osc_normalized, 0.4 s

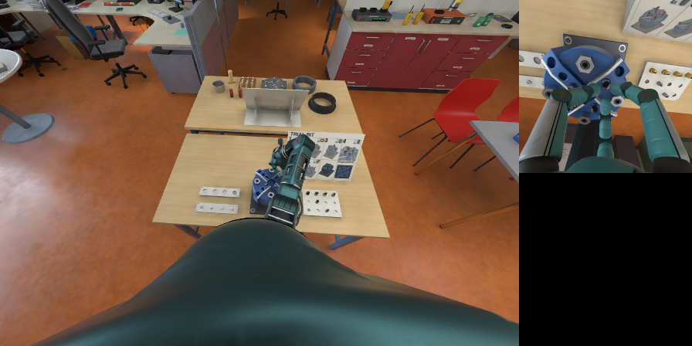R 546 -151 234, 0 0 -100, -52 -85 0, 20, tips 0 -18 153, 16 9 153, -16 9 152. Camera 98 -7 960, 53 -5 -85, -9 -100 0

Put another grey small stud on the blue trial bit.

[-0.056, -0.126, 0.062, 0.000, 0.001, -0.028, 0.65, 0.000, -0.019, 0.000, 0.023, 0.014, 0.000, -0.015, 0.009, 0.000]
